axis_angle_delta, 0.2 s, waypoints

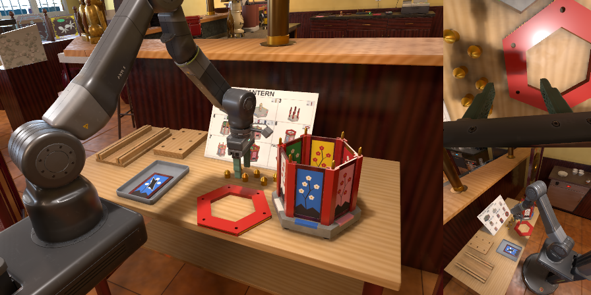R 541 -185 97, -1 0 -100, -99 -12 1, 66. Base. Camera -222 -630 610, 74 51 -44, 54 -84 -7

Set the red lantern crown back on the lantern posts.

position: 0.0 0.1 -3.9; rotation: -0.20 -0.98 -0.05 0.5
base: 0.0 0.0 0.0
